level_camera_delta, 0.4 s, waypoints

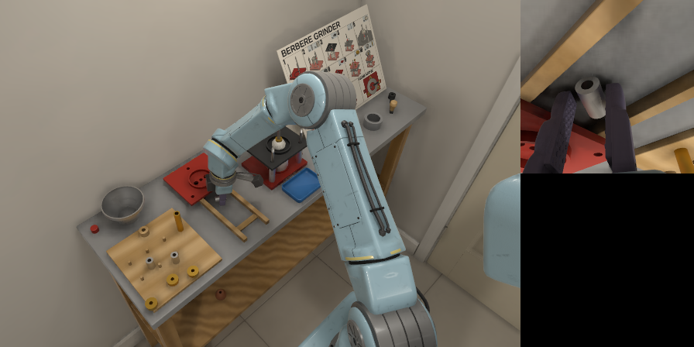R -104 888 703, -9 100 -2, 23 0 -97, 27. Base. Camera 1705, 0 74 67, 100 0 0

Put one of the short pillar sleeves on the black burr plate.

R506500502489500546500 B500500500
